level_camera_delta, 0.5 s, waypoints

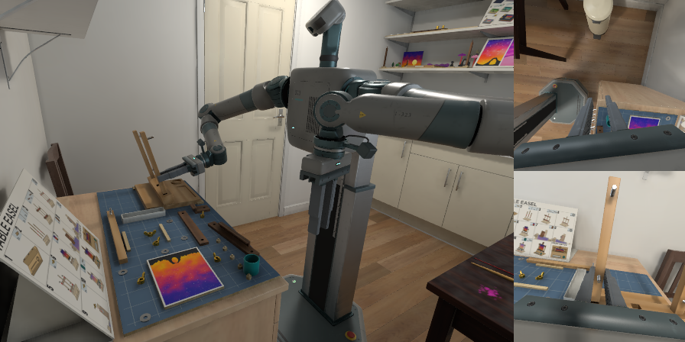R -362 387 1059, -82 26 -50, -52 0 85, 21. L 156 308 575, -1 100 0, -69 0 -73, 30. Base. Camera 1324, 2 31 95, 100 -5 0

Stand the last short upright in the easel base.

R502508501499500501479 L500500500 B500500500
